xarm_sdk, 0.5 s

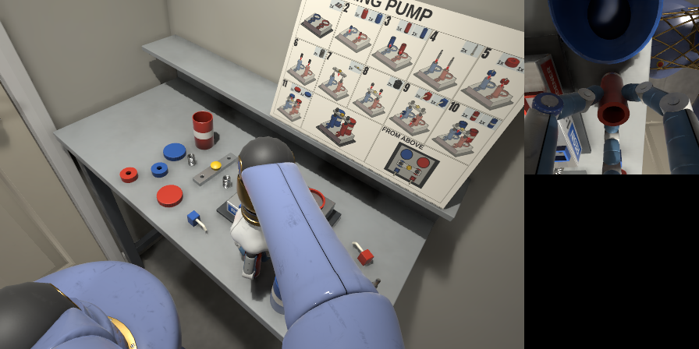R 355 -103 59, 0 -1 -100, -75 66 0, 25, tips 0 -18 146, 18 10 146, -20 12 146. Base. Camera 105 -231 589, 61 32 -73, 54 -84 8
arm.set_servo_cartesian([354.6, -103.5, 59.5, -179.9, -0.3, -131.1])
arm.set_gripper_position(152)
arm.move_thumb(0.0, -18.2, 145.9)
arm.move_index(18.3, 10.2, 146.0)
arm.move_middle(-19.9, 11.6, 145.9)
base.move(0.0, 0.0, 0.0)

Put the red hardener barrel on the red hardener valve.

arm.set_servo_cartesian([354.0, -103.1, 93.8, -179.8, -0.3, -129.1])
arm.set_gripper_position(64)
arm.move_thumb(0.0, -4.2, 138.9)
arm.move_index(0.0, -0.2, 135.7)
arm.move_middle(-2.5, 1.6, 136.4)
